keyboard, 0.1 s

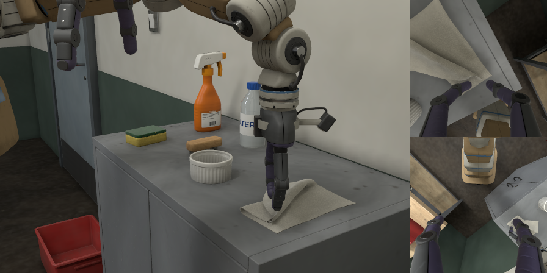R -108 41 473, 0 100 0, 23 0 97, 126, tips 0 -74 146, 0 74 147. L 112 295 658, 0 100 0, 3 0 -100, 26, tips 0 22 146, 0 -21 146. Camera 349, 0 28 96, 100 0 0

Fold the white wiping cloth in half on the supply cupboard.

L> d4 r7 w11 i1 q4 l1
